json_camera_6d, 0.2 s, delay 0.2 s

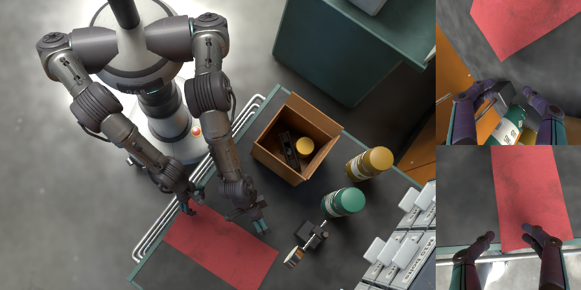R -54 153 1201, 33 51 79, -58 77 -25, 34, tips 0 -23 96, 8 22 97, -8 22 97. L 113 195 1154, 42 59 69, -18 -69 70, 35, tips 0 24 96, 8 -23 97, -8 -23 97. Camera 1257, 0 -19 -98
{"right": {"position": [-0.054, 0.153, 1.201], "rotation": [0.740, 0.379, -0.556, -0.584, 0.772, -0.252], "gripper": 0.034, "thumb": [0.000, -0.023, 0.096], "index": [0.008, 0.022, 0.097], "middle": [-0.008, 0.022, 0.097]}, "left": {"position": [0.113, 0.195, 1.154], "rotation": [-0.891, 0.417, 0.182, -0.178, -0.689, 0.703], "gripper": 0.035, "thumb": [0.000, 0.024, 0.096], "index": [0.008, -0.023, 0.097], "middle": [-0.008, -0.023, 0.097]}}

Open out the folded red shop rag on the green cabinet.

{"right": {"position": [-0.052, 0.162, 1.233], "rotation": [0.740, 0.384, -0.552, -0.584, 0.774, -0.245], "gripper": 0.034, "thumb": [0.000, -0.023, 0.096], "index": [0.008, 0.022, 0.097], "middle": [-0.008, 0.022, 0.097]}, "left": {"position": [0.113, 0.195, 1.154], "rotation": [-0.891, 0.417, 0.183, -0.178, -0.689, 0.703], "gripper": 0.036, "thumb": [0.000, 0.023, 0.096], "index": [0.008, -0.023, 0.097], "middle": [-0.008, -0.023, 0.097]}}
